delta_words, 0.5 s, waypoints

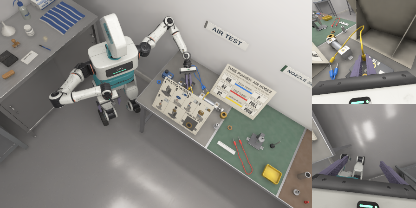R -208 1532 713, 0 100 0, -90 0 -45, 128. L 405 1658 970, 13 58 -80, -99 -1 -17, 14. Base. Camera 2592, 7 90 44, 100 -8 0

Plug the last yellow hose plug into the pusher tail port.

R up 1 away 1 tipaway 0 L up 3 away 2 tipaway 1 open 20 B500500500
